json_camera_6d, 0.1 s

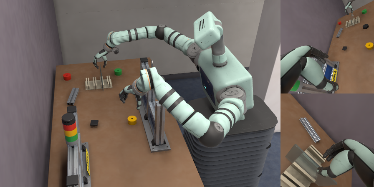R -245 -169 1971, 0 82 58, -98 10 -15, 27, tips 13 20 105, 18 59 106, 3 59 106. L -33 39 1297, 2 76 65, 81 37 -46, 63, tips 5 -4 104, 18 -84 106, 3 -75 106. Base. Camera 1142, 0 -81 -58
{"right": {"position": [-0.245, -0.169, 1.971], "rotation": [0.181, 0.568, -0.803, -0.983, 0.105, -0.148], "gripper": 0.027, "thumb": [0.013, 0.020, 0.105], "index": [0.018, 0.059, 0.106], "middle": [0.003, 0.059, 0.106]}, "left": {"position": [-0.033, 0.039, 1.297], "rotation": [0.589, -0.533, 0.607, 0.808, 0.374, -0.455], "gripper": 0.063, "thumb": [0.005, -0.004, 0.104], "index": [0.018, -0.084, 0.106], "middle": [0.003, -0.075, 0.106]}, "base": [0.000, 0.000, 0.000]}

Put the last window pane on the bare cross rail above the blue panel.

{"right": {"position": [-0.246, -0.163, 1.977], "rotation": [0.220, 0.567, -0.794, -0.976, 0.127, -0.179], "gripper": 0.027, "thumb": [0.013, 0.020, 0.105], "index": [0.018, 0.059, 0.106], "middle": [0.003, 0.059, 0.106]}, "left": {"position": [-0.033, 0.039, 1.298], "rotation": [0.589, -0.534, 0.607, 0.808, 0.374, -0.455], "gripper": 0.063, "thumb": [0.005, -0.004, 0.103], "index": [0.019, -0.085, 0.106], "middle": [0.003, -0.075, 0.106]}, "base": [0.000, 0.000, 0.000]}
